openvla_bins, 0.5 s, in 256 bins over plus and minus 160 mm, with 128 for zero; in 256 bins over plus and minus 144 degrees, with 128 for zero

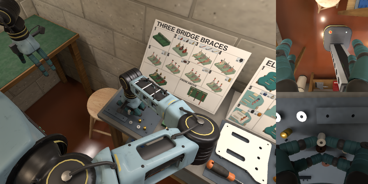R -30 85 794, -3 59 81, -85 -44 29, 8, tips 19 -13 108, 19 11 108, -19 6 108, -19 -6 108. L -404 -113 696, -2 59 81, 86 43 -29, 112, tips 19 66 131, 19 -66 131, -19 -66 131, -19 66 131. Base. Camera 1553, 2 -59 -81

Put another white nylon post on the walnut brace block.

192 104 81 128 126 125 0 128 128 128 128 128 128 128 128 128 128 128 128 128 128 128 128 128 128 255 128 128 128 128 128 128 128 128 128 128 128 128 128 128 128
